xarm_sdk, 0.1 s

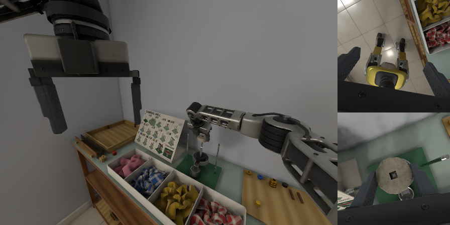R 616 -378 1063, 24 -44 -87, -87 -49 1, 56. L 340 31 1315, 0 0 -100, 0 -100 0, 110. Base. Camera 129 -28 1388, 91 -28 -30, -29 -96 0
right.set_servo_cartesian([615.7, -378.2, 1062.8, 179.5, -30.1, -60.5])
right.set_gripper_position(436)
left.set_servo_cartesian([340.4, 31.1, 1315.3, -180.0, 0.0, 0.0])
left.set_gripper_position(850)
base.move(0.0, 0.0, 0.0)

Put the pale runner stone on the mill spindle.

right.set_servo_cartesian([614.7, -377.9, 1057.8, 179.5, -30.1, -60.5])
right.set_gripper_position(359)
left.set_servo_cartesian([340.1, 31.2, 1315.4, -180.0, 0.0, 0.0])
base.move(-0.2, 0.0, 0.0)
